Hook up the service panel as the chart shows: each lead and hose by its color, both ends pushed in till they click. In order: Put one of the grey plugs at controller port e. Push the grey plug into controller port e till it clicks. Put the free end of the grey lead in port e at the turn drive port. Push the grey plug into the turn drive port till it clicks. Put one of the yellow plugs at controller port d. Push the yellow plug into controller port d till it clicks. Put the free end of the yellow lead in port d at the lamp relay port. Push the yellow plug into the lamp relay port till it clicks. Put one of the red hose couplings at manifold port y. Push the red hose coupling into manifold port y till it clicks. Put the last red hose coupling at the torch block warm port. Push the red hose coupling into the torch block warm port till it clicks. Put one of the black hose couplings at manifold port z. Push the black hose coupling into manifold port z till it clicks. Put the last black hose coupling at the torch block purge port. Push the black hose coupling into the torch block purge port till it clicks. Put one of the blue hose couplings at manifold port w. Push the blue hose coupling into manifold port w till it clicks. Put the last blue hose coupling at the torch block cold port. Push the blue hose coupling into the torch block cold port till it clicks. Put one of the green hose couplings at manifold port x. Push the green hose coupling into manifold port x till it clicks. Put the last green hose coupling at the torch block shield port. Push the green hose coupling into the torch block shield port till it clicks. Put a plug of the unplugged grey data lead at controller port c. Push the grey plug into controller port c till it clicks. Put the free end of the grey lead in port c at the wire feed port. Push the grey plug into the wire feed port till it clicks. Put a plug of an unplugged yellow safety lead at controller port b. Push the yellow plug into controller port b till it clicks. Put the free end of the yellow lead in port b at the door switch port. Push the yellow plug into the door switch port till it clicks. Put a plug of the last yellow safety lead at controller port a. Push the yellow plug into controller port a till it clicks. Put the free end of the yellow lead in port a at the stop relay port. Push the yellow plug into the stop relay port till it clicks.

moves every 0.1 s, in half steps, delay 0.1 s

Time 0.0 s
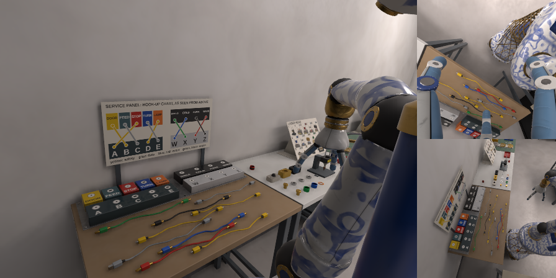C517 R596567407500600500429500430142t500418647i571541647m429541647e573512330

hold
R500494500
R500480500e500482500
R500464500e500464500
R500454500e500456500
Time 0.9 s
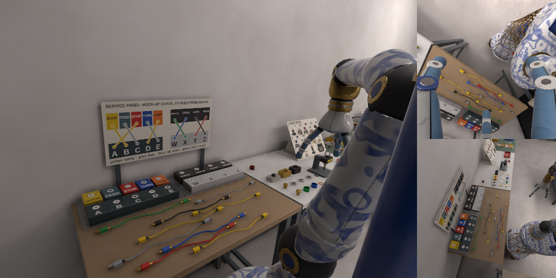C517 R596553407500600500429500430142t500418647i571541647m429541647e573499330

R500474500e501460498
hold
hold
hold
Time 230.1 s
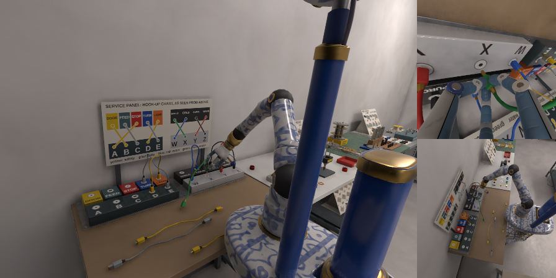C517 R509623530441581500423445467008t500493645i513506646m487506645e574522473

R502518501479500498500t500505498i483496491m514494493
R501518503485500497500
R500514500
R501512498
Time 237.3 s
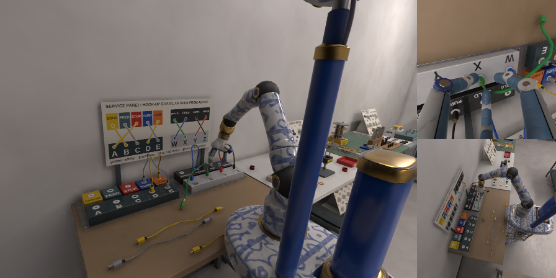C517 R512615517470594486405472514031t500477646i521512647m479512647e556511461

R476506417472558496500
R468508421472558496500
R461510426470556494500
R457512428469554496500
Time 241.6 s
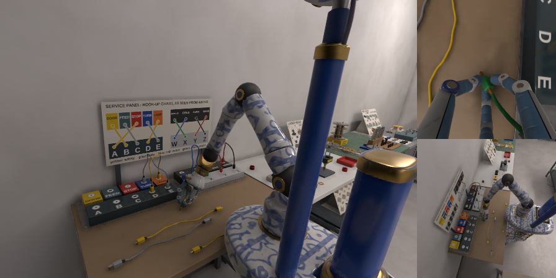C517 R481640470456585472470516594016t500485647i514508647m486508648e538517460

Rt500507495i489493493m512493493
Ri489494494m511494494
Ri490496495m510496495
R499498502t500507497
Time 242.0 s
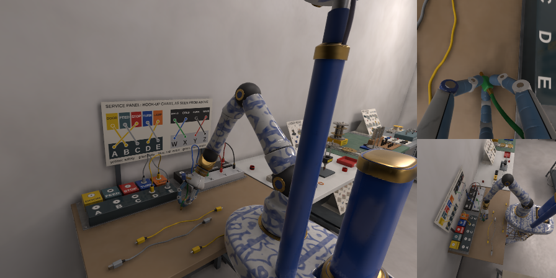C517 R481640470456585472470516594014t500485646i513507646m487507646e538517460

hold
hold
hold
hold
R502490501t500510496i486493493m514493493
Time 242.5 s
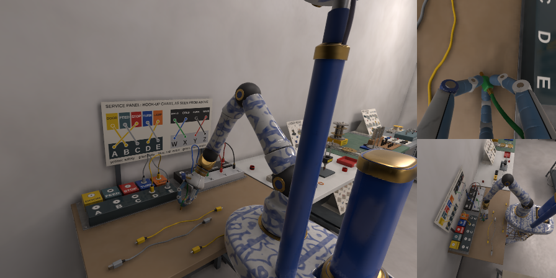C517 R481640470456585472470515594014t500485646i513507646m487507646e538517460

R502478501501502498500t500510495i485493492m515493492
R502462504504502498500
R498450513507502497500t500510495
R492448538510504492500
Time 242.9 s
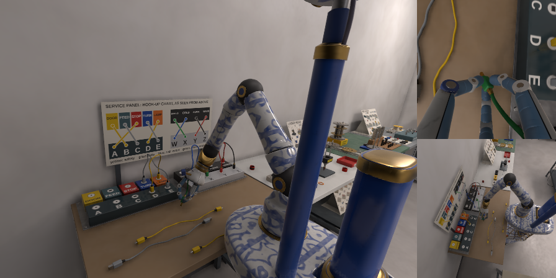C517 R481633471457587475472513595010t500489644i513506646m487506646e540511454

R481450562515506488500i486493492m515493492
R469456585520506484500t500506497i485493492
R463460605524508482500i485494492m515494492
R459464615527510482500m515496492
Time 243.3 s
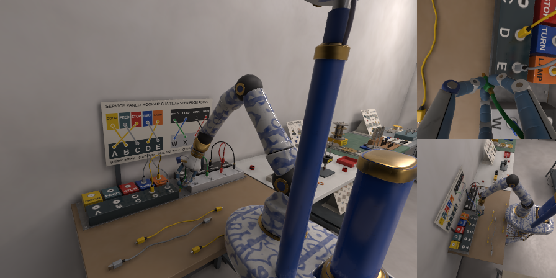C517 R476623490466593489477503597008t500490644i513505646m488504646e534510448

R460468618529512481500
R467472618535512480500
R476480619538514479500
R491492614541514479500
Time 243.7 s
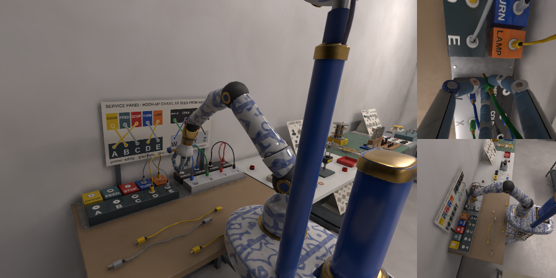C517 R470617516480597514485483597007t500490644i512505645m489504645e522518448

R504506606542514477500i486496493
R507520579537512481500
R504532551528508487500
R504532527517504492500
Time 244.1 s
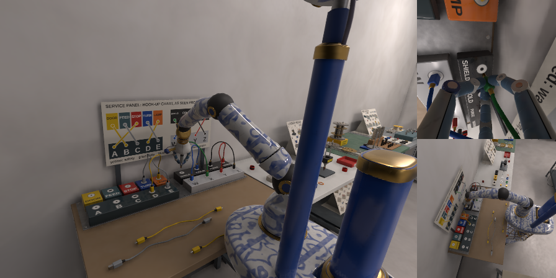C517 R471620534496592538490462592007t500490644i512505645m489504645e511528447

R502526508509502497500m514497493
R503516499i485496492
Rm515497492
Rm516497492
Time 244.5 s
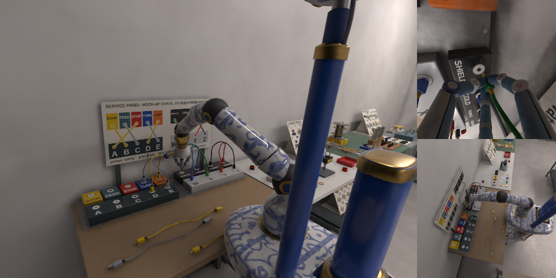C517 R471623535497591542490458590009t500490644i513505646m487504646e509531446

hold
R500502500t500504498
R502508497493500503500i484496492
R502514494488500504500
R502514497m517498492
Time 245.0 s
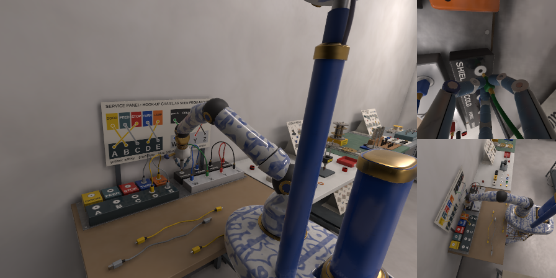C517 R471625535496592538490462592009t500490644i513505646m488504646e510531448

R501512498497500501500
R501510498
R500510500m516498492
R500512500i484497492
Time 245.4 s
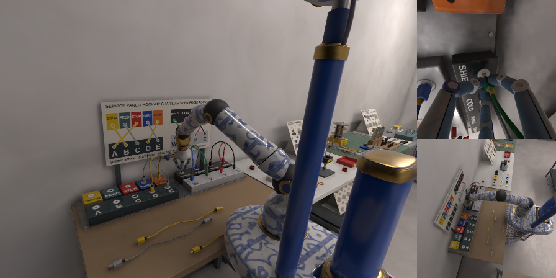C517 R471628534496593537491463592009t500490644i513505646m488505646e510532449

R500512500
R500510500
R500508500498500499500t500503499
hold
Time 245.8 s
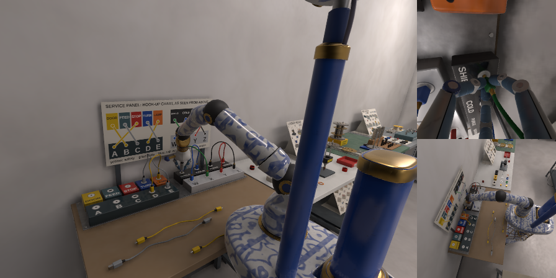C517 R471629534496593537491463592008t500491643i513506646m488506645e510533449

Rt500502499m517498492
R502506501499500502500i483496491
R504502501497500508500
R504502501495500511500
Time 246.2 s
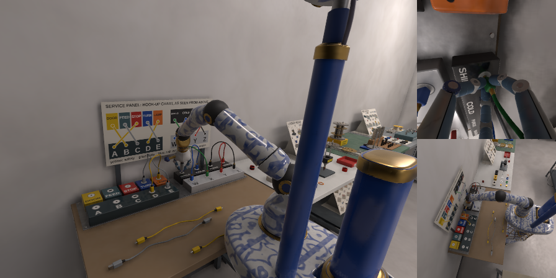C517 R471629534494593536491464593009t500491644i513506646m488506645e511532450

R502502504493500503500
R499502502494500494500
R498504499502500494500t500502499
R499504497507500497500
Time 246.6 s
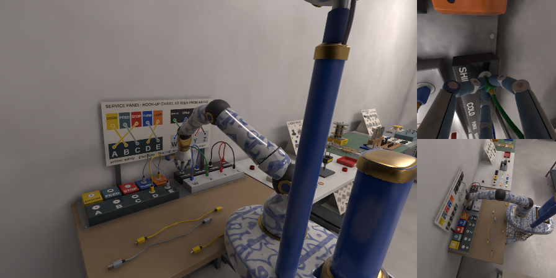C517 R472629534494594534491466594009t500491644i513506646m488506645e511533451

R501504498506500502500
R503504499506500506500
R503504499501500503500
R500504500496500499500t500501499
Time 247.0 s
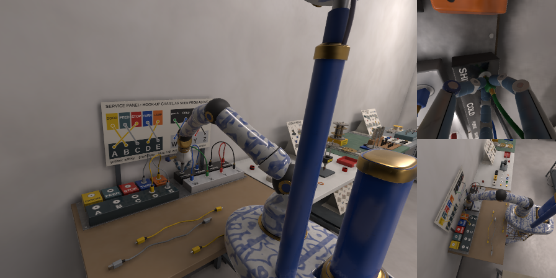C517 R472629534492593537492462592009t500491644i513506646m488506645e511531450

R499504502m517498492
R501504503498500499500
R500504500t500501500
hold
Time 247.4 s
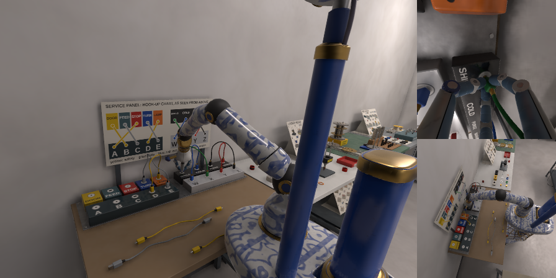C517 R472629534493593536492464593009t500490643i513506646m488506645e511532450

Ri487496494m512497495
R500502500t500500499i495499498m505500498
R500498500498500499500t500499500i501500500m500501500
R499490502495502497500t500499500i501501500m499501500
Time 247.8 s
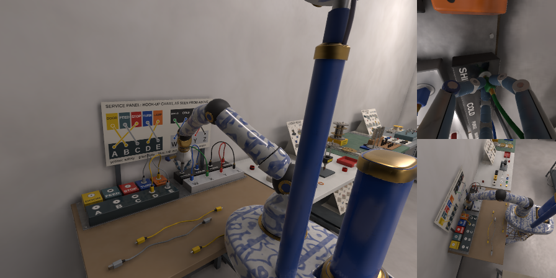C517 R472629534493593535492464593011t500490643i514506646m487506646e511532450

R499480504491502496500t500498500i501501500m499501500
R498474506489502495500t500498500
R499474504489500495500m499501500
R501484503493500496500
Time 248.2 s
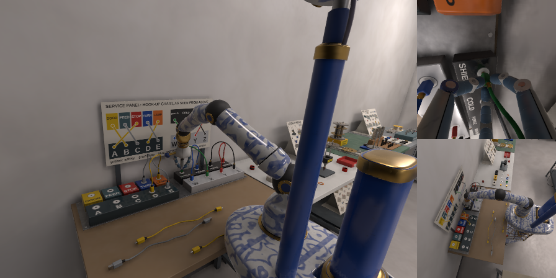C517 R472625535497596528492472596014t500488644i515507646m486507646e512533453

R500494500t500499500
Rt500496502i501501500m499501500
Rt500495502i501502500m499502500
Rt500498503i498500501m502500501
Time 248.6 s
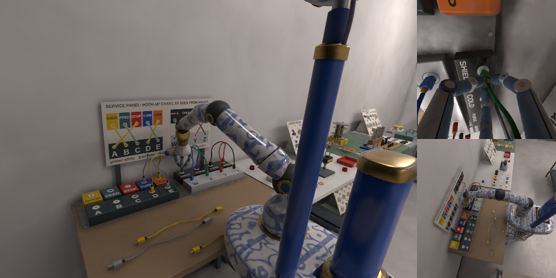C517 R472624535498596527491473596018t500484645i516508646m485508646e512534453

Rt500502502i496499501m503499501
Rm504498500
Rt500505500i495497500m505497500
Rt500506500i495497500m505497500
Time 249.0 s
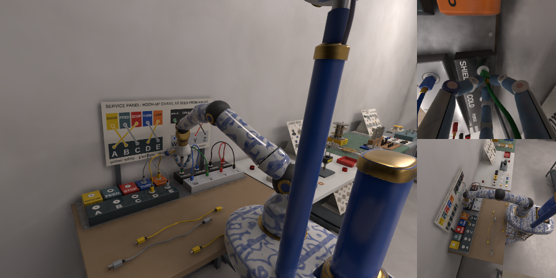C517 R472624535498596527491473596011t500487647i512507647m488507647e512534453

Rt500504500i497498500m505498500
Rt500500499i499500499m505497500
Rt500502498i497498498m502499499
Rt500509496i489493494m508495495
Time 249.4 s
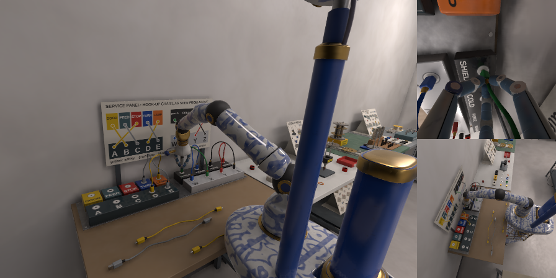C517 R472624535498596527491473596007t500488647i512507648m492505648e512534453

Rt500511496i487492493m510495493
Ri487492493m511494493
R500506500t500508496i486492492m512494493
R501512498t500509495i485491491m513493492
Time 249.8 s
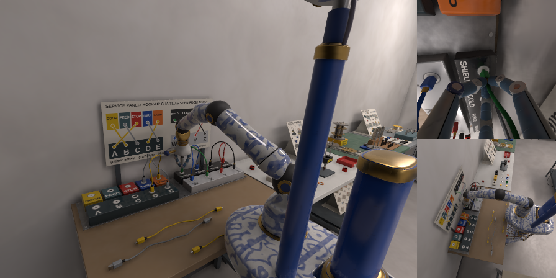C517 R472624535498596527491473596003t500492646i510506647m492504647e512534453

R501518498t500510495i484491491m514493491
R499524497i483490490m515492491
R501528496t500511494i482489489m516491489
R501530496t500508496i486491492m513493492
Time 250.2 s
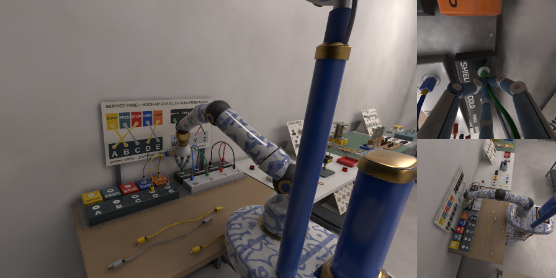C517 R472625534498596528492472595003t500493646i510507647m492505647e512534453

R500526493t500507496m512493493
Rt500503498i491493495m508495496
R502526494
R503526492
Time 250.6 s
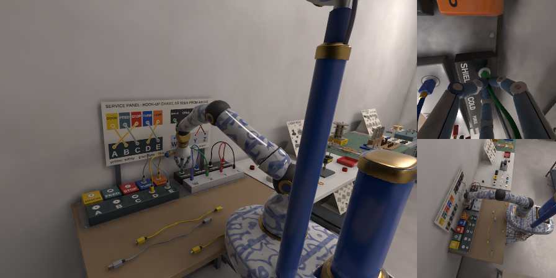C517 R472626534497596529492471595003t500494645i510508647m492506647e511533452

hold
R503526495
hold
Rm507493496
R501524496
R501516496t500498500i495493496m503496497
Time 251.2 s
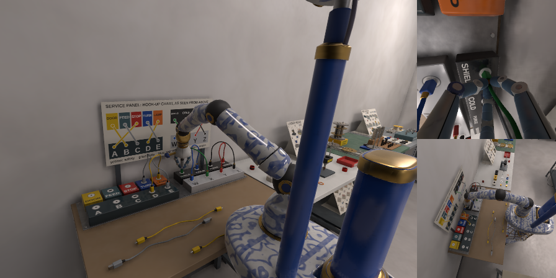C517 R472626534497596529492470595004t500495644i510510647m492507647e511533452

R501508496t500490502i502498499m495500499
R502506497t500485502i507500499m490503500
R502504497t500487502i508501500m490503501
R501498498i507502500
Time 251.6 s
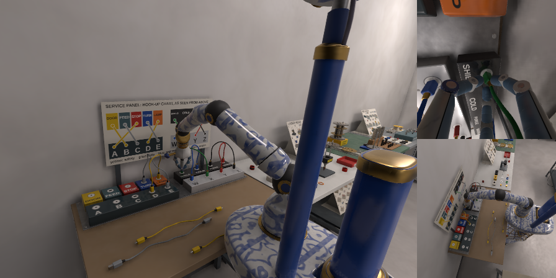C517 R472627533498596528491472596021t500481646i516510646m484509646e512533452

R500494500i503501500m497501500
R499490497
R499484494499502502500
R497470486499510502500
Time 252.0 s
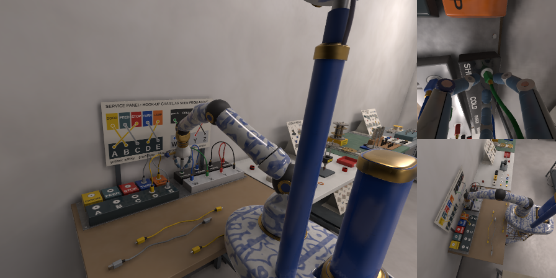C517 R472624532498596527492473596027t500479647i519511647m481511646e512532452

R493458478498518499500
R487444469498526499500
R483436464500530500500
R486428459499526502500
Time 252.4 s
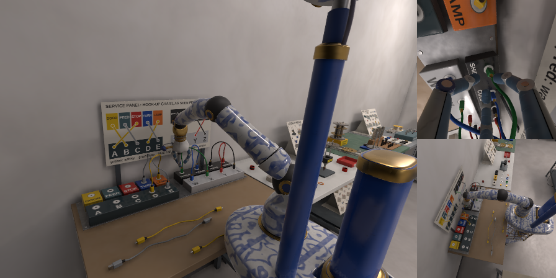C517 R469613526502596527510473596027t500479647i519511647m481510646e511528445

R493430452495518504500
R507450442488512511500e523454465
R524480435479510520500
R550522432468512529500
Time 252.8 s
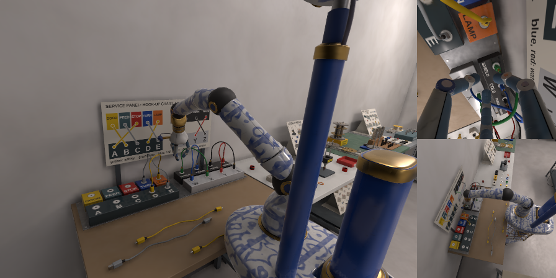C517 R470602514496598519522482596027t500479647i519511647m481510646e516517438

R570554434458514537500
R578566444456514538500
R577566457458514534500
R557550473469510525500
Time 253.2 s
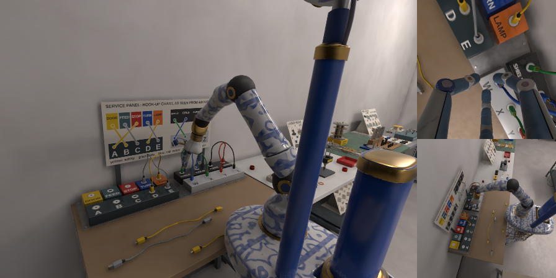C517 R485615501470595492532518593027t500479647i519511647m481511646e532510445

R534534484480506516500
R514518493490502508500
R504506498
hold
